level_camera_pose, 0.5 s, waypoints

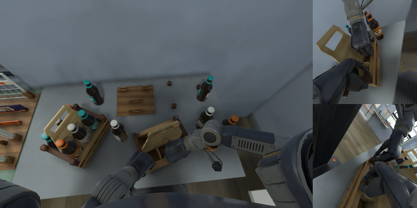R 73 686 131, -6 99 11, -91 -1 -42, 0, tips 15 36 124, 16 58 125, 6 44 74, -9 40 66, -21 39 59. L -42 663 81, 0 100 0, -58 0 -81, 5, tips 4 -32 126, 28 -59 125, 7 -44 72, -10 -41 64, -21 -40 58. Base. Head -6 60. Camera 773, 0 87 50, 100 0 0
R518671283494599511409499458000t500500500i500500500m500500500r500500500l500500500 L489666270500600500442500419005t500500500i500500500m500500500r500500500l500500500 B500500500 E500500

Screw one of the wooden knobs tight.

R519673283495599511409500458000t502501500i499503501 L489666271500600500442500419017t505509499i492489500
